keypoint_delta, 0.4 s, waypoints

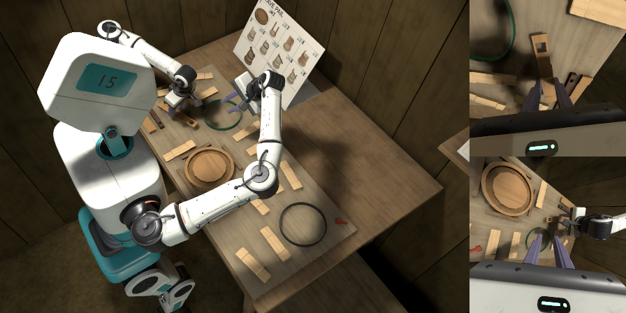R -19 1056 918, -50 79 36, -55 -61 57, 30. L -238 1247 1053, -28 94 19, -59 -1 -81, 32. Base. Camera 1299, 0 83 56, 100 0 0

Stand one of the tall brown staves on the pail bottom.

R500500500500500500500500500 L509465501551510495513511443 B500500500
